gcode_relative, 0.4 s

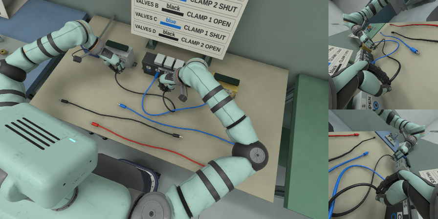R 546 -114 71, 0 0 -100, 17 99 0, 8, tips 11 29 104, 19 50 105, 5 50 105. L 563 124 71, 0 -1 -100, -8 100 -1, 8, tips 12 -28 105, 19 -49 105, 7 -49 105. Base. Camera 228 -218 687, 35 12 -93, 33 -94 0

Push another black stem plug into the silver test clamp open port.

T1 G91 G1 X15.3 Y24.5 Z-17.1 A0.0 B0.0 C7.9 S0.0
T2 G91 G1 X5.9 Y10.1 Z-16.6 A0.2 B-0.2 C-5.2 S0.0
T2 M100 (thumb) 1.1 -0.5 -0.7
